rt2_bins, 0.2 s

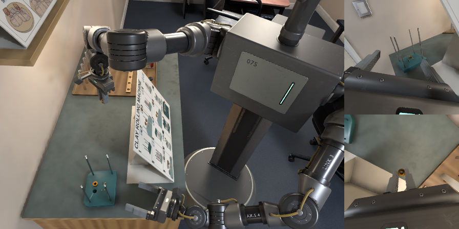R 377 -541 180, 7 -2 -100, -16 -99 0, 18. L 600 -182 121, 29 -96 0, -83 -25 -50, 110. Base. Camera 808 41 920, -56 -31 -77, -56 83 7

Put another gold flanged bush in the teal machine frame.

0 154 149 128 128 128 133 255 128 128 128 128 128 128 0 128 128 128
